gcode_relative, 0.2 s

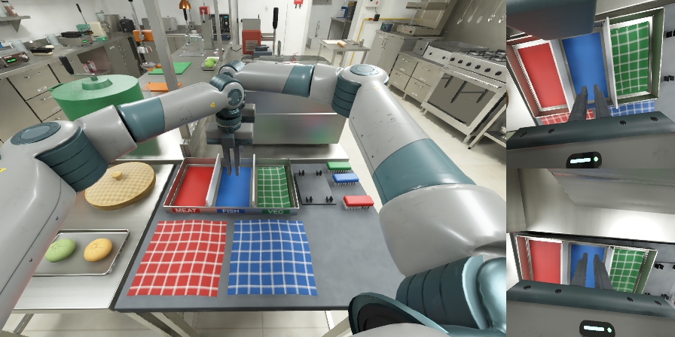R 713 -244 112, 0 0 -100, -47 -88 0, 15. L 595 -182 111, 0 0 -100, -47 -88 0, 16. Base. Camera 133 -38 543, 68 -32 -66, -42 -91 0

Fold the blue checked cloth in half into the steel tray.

T1 G91 G1 X-4.5 Y0.2 Z-0.4 A0.0 B0.1 C0.3 S15.0
T2 G91 G1 X-4.6 Y0.3 Z-0.2
